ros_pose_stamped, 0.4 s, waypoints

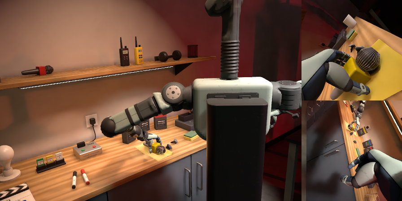R 409 -252 1019, 18 12 -98, 8 99 14, 13, tips 13 22 105, 13 57 105, 5 37 62, -8 34 55. L 390 359 891, 21 -15 -97, -79 55 -26, 74, tips 13 4 104, 17 -82 105, 3 -83 105, -11 -83 102. Camera -874 138 1514, 95 18 -25, 17 -98 -6
right_pose: {position: {x: 0.4090, y: -0.2521, z: 1.0187}, orientation: {x: 0.047, y: 0.993, z: 0.066, w: 0.089}}
right_gripper: {position: 0.0125}
right_thumb: {thumb_x: 0.0127, thumb_y: 0.0216, thumb_z: 0.1047}
right_index: {index_x: 0.0127, index_y: 0.0568, index_z: 0.1053}
right_middle: {middle_x: 0.0048, middle_y: 0.0366, middle_z: 0.0620}
right_ring: {ring_x: -0.0083, ring_y: 0.0338, ring_z: 0.0554}
left_pose: {position: {x: 0.3896, y: 0.3591, z: 0.8913}, orientation: {x: -0.457, y: 0.880, z: -0.116, w: 0.058}}
left_gripper: {position: 0.0742}
left_thumb: {thumb_x: 0.0129, thumb_y: 0.0041, thumb_z: 0.1042}
left_index: {index_x: 0.0175, index_y: -0.0824, index_z: 0.1051}
left_middle: {middle_x: 0.0035, middle_y: -0.0829, middle_z: 0.1054}
left_ring: {ring_x: -0.0111, ring_y: -0.0829, ring_z: 0.1018}

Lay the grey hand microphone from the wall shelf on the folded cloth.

right_pose: {position: {x: 0.4090, y: -0.2523, z: 1.0187}, orientation: {x: 0.047, y: 0.993, z: 0.067, w: 0.089}}
right_gripper: {position: 0.0126}
right_thumb: {thumb_x: 0.0125, thumb_y: 0.0214, thumb_z: 0.1047}
right_index: {index_x: 0.0129, index_y: 0.0572, index_z: 0.1049}
right_middle: {middle_x: 0.0047, middle_y: 0.0367, middle_z: 0.0621}
right_ring: {ring_x: -0.0083, ring_y: 0.0338, ring_z: 0.0555}
left_pose: {position: {x: 0.3906, y: 0.3606, z: 0.8916}, orientation: {x: -0.457, y: 0.880, z: -0.116, w: 0.058}}
left_thumb: {thumb_x: 0.0130, thumb_y: 0.0050, thumb_z: 0.1046}
left_middle: {middle_x: 0.0035, middle_y: -0.0835, middle_z: 0.1054}
left_ring: {ring_x: -0.0110, ring_y: -0.0831, ring_z: 0.1017}
